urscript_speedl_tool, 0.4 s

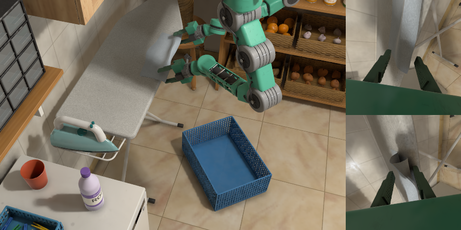R 17 1319 1670, -83 50 25, 48 87 -14, 45. L -51 1336 1406, -83 50 25, 48 87 -15, 60. Base. Camera 2218, 0 76 65, 100 0 0

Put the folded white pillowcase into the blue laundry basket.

speedl(in_tool([0.000, 0.000, 0.000, -0.01, 0.00, 0.00]), a=5) # right
rq_move(242) # right
speedl(in_tool([0.002, 0.001, 0.001, 0.00, 0.00, 0.00]), a=5) # left
rq_move(207) # left
set_base([0.000, 0.000, 0.000])
